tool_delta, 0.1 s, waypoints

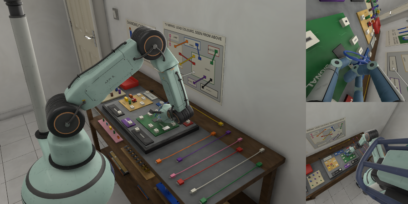R -14 697 1119, -37 47 80, 59 -55 59, 14, tips 0 -5 143, -17 -10 105, -13 15 148. Base. Camera 758, -4 49 87, 100 8 0

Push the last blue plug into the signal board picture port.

R501499499500500499510t500490502i500500500m490498499 B500500500
